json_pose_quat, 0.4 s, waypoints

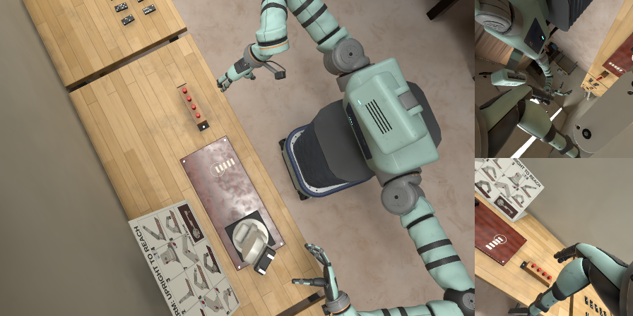R 463 -252 1095, 0 0 -100, 100 0 0, 81, tips 13 -10 103, 18 89 104, 3 90 105. L 475 298 1114, 74 -67 0, 67 74 0, 81, tips 13 10 103, 18 -89 104, 3 -90 105. Base. Camera 591 94 2055, -5 -14 -99, -94 34 0
{"right": {"position": [0.463, -0.252, 1.095], "rotation": [0.001, -0.707, -0.707, 0.003], "gripper": 0.081, "thumb": [0.013, -0.010, 0.103], "index": [0.018, 0.089, 0.104], "middle": [0.003, 0.090, 0.105]}, "left": {"position": [0.475, 0.298, 1.114], "rotation": [0.659, 0.255, 0.660, -0.256], "gripper": 0.081, "thumb": [0.013, 0.010, 0.103], "index": [0.018, -0.089, 0.104], "middle": [0.003, -0.090, 0.105]}, "base": [0.000, 0.000, 0.000]}

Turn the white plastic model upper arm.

{"right": {"position": [0.462, -0.252, 1.096]}, "left": {"position": [0.558, 0.234, 1.113], "rotation": [0.638, 0.306, 0.637, -0.307]}}
